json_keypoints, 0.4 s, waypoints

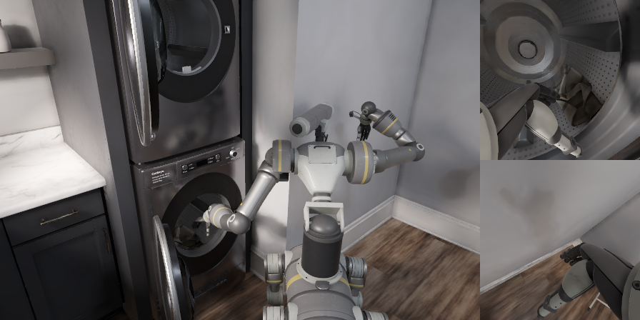R 645 -264 961, -22 19 -96, 91 -32 -28, 81, tips 13 -10 103, 18 89 104, 3 90 105, -11 90 102, -24 88 86. L 382 587 505, -10 16 -98, -69 -72 -5, 81, tips 13 9 103, 18 -88 104, 3 -89 105, -11 -89 102, -23 -87 86. Camera -1172 243 1616, 91 8 -40, 8 -100 -1
{"right": {"points": [671.7, -287.2, 1075.7, 599.3, -248.0, 975.0, 690.4, -280.4, 947.1], "thumb": [12.5, -10.4, 103.3], "index": [17.8, 89.0, 104.3], "middle": [3.3, 89.6, 105.3], "ring": [-10.5, 89.9, 102.2], "little": [-23.7, 87.8, 85.8]}, "left": {"points": [393.9, 568.7, 623.1, 347.6, 551.1, 502.8, 416.9, 623.8, 507.5], "thumb": [12.7, 9.2, 103.4], "index": [17.7, -87.9, 104.3], "middle": [3.4, -88.7, 105.2], "ring": [-10.5, -89.1, 102.1], "little": [-23.4, -86.6, 86.0]}}

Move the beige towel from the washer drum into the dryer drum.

{"right": {"points": [671.9, -287.4, 1075.3, 599.4, -248.2, 974.6, 690.4, -280.7, 946.7]}, "left": {"points": [475.7, 694.0, 544.9, 456.5, 648.6, 424.5, 492.8, 742.4, 425.4], "thumb": [12.7, 8.3, 104.3], "index": [17.7, -87.0, 105.3], "middle": [3.4, -88.5, 105.3], "ring": [-10.5, -88.1, 102.1], "little": [-23.9, -86.9, 86.6]}}
